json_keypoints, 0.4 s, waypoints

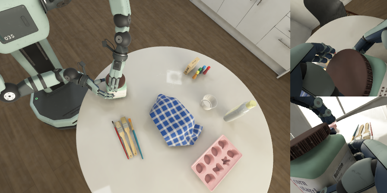R 438 215 59, 36 91 -21, 93 -37 1, 81, tips 12 -4 105, 18 94 100, 4 93 103, -10 93 101. L 455 237 127, 2 1 -100, -62 78 0, 81, tips 12 20 98, 18 -99 98, 4 -98 101, -10 -98 98. Camera 816 17 833, -26 36 -90, 63 77 12
{"right": {"points": [394.5, 105.8, 83.7, 391.1, 233.4, 58.5, 484.6, 196.4, 59.4], "thumb": [12.4, -4.0, 104.7], "index": [17.8, 94.2, 99.8], "middle": [3.9, 93.4, 103.0], "ring": [-10.0, 92.8, 100.6]}, "left": {"points": [453.2, 235.9, 247.2, 424.0, 276.4, 127.1, 486.3, 197.5, 127.4], "thumb": [12.0, 19.9, 98.4], "index": [17.8, -99.3, 98.4], "middle": [3.7, -98.1, 100.5], "ring": [-10.3, -97.9, 97.7]}}

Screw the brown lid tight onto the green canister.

{"right": {"points": [394.6, 106.0, 82.0, 395.2, 231.8, 56.7, 479.8, 198.6, 57.2], "thumb": [11.9, 3.0, 105.1], "index": [17.8, 92.2, 100.3], "middle": [3.9, 89.4, 103.5], "ring": [-10.0, 90.3, 101.1]}, "left": {"points": [449.2, 234.4, 255.8, 419.9, 274.9, 135.6, 482.3, 196.0, 136.0], "thumb": [10.9, 22.2, 96.2], "index": [17.7, -101.2, 96.9], "middle": [3.7, -101.5, 98.0], "ring": [-10.3, -102.2, 94.9]}}
